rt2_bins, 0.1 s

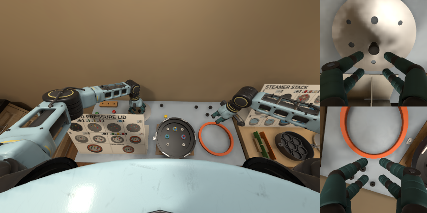R 365 -339 156, 1 0 -100, -38 92 0, 20, tips 19 -18 131, 19 18 131, -19 18 131, -19 -18 131. L 465 156 48, -20 0 -98, -1 -100 0, 36, tips 18 26 131, 19 -26 131, -19 -26 131, -19 26 131. Base. Head 0 60. Camera 120 -1 730, 49 0 -87, 0 -100 0

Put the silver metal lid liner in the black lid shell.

0 128 128 128 128 128 128 210 128 128 128 128 128 128 128 128 128 128 128 128 128 128 125 128 128 128 180 128 126 128 128 130 128 128 130 128 128 125 128 128 128 128 128 128
